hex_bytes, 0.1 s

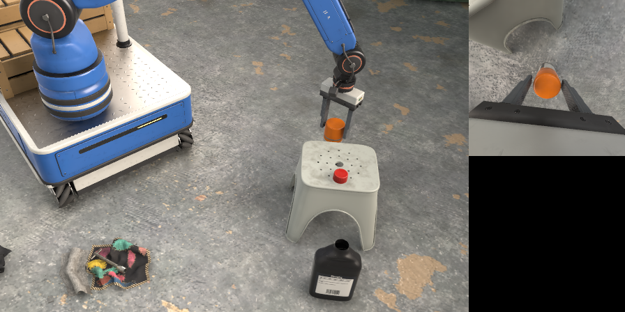R 337 977 1220, -1 100 0, -75 0 66, 78. Camera 1130, 0 67 74, 100 0 0

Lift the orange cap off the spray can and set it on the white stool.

7F78017FC7FA804800B3D
